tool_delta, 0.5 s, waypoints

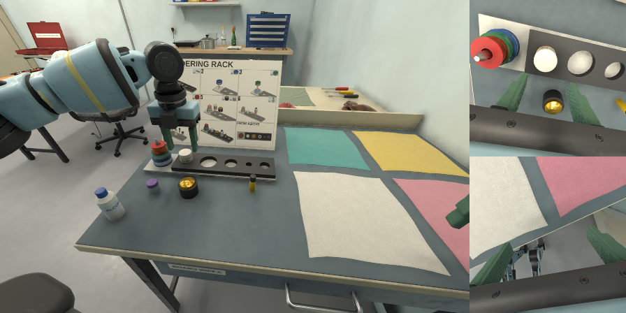R 404 243 134, 0 100 0, 94 0 -34, 110. L -145 273 399, 0 100 0, 99 0 -13, 59. Base. Head 20 38. Camera 1168, 0 61 79, 100 0 0

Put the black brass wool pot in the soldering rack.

R500500500 L428528514500500500509 E500500
